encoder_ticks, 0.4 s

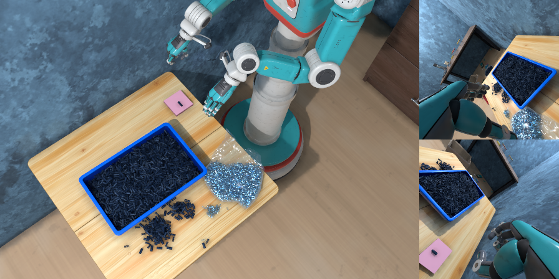R joints -5 12 -7 102 1 -55 17, 311 -163 749, 0 0 -100, 100 -8 0, 11, tips 11 16 72, 11 46 73, 4 29 49, -6 26 44, -14 26 39. L joints 17 12 -36 107 -5 -80 38, 343 52 820, 0 0 -100, -100 0 0, 63, tips 10 8 81, 14 -69 82, 3 -70 83, -8 -70 80, -19 -69 68. Torso joints 372. Camera 765 482 1818, -30 -32 -90, -77 64 3
1995,2187,1967,3210,2054,1418,2242,11,11,16,72,11,46,73,4,29,49,-6,26,44,-14,26,39,2241,2190,1643,3260,1995,1140,2481,63,10,8,81,14,-69,82,3,-70,83,-8,-70,80,-19,-69,68,372

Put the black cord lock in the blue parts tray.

1993,2182,1973,3215,2050,1426,2238,11,11,16,72,11,46,73,4,29,49,-7,26,44,-15,26,39,2223,2169,1667,3268,1972,1148,2454,63,10,8,81,14,-69,82,3,-70,83,-8,-70,80,-19,-69,68,330
